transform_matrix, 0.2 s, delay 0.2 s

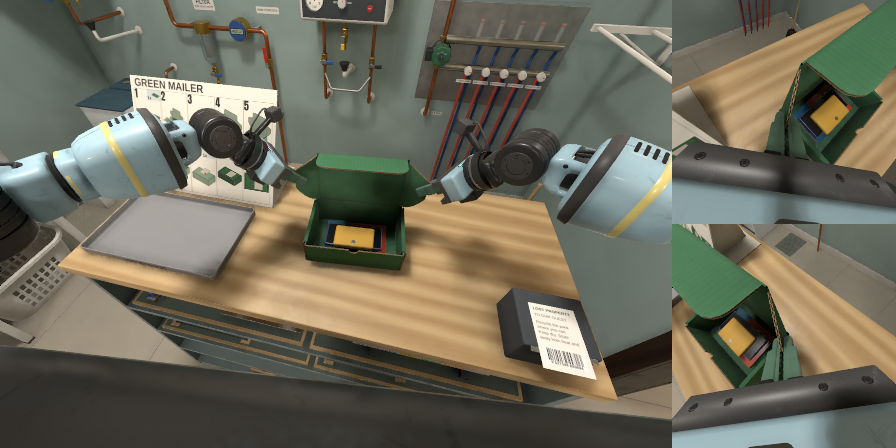R 593 -139 1012, 42 52 -74, 77 -64 -1, 2. L 604 139 1011, 38 -54 -75, -81 -58 1, 2. Base. Head 6 49. Camera 123 8 1415, 66 7 -75, 10 -100 0
right matrix: 0.480 0.768 0.425 0.593 0.568 -0.641 0.516 -0.139 0.668 -0.006 -0.744 1.012; gripper: 0.002
left matrix: 0.439 -0.813 0.382 0.604 -0.604 -0.582 -0.544 0.139 0.665 0.008 -0.747 1.011; gripper: 0.002
base: 0.000 0.000 0.000
head: 0.099 0.849

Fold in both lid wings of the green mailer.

right matrix: 0.615 0.457 0.643 0.573 0.340 -0.889 0.307 -0.121 0.712 0.029 -0.702 1.006; gripper: 0.000
left matrix: 0.590 -0.516 0.621 0.582 -0.383 -0.856 -0.348 0.125 0.711 -0.032 -0.702 1.004; gripper: 0.000
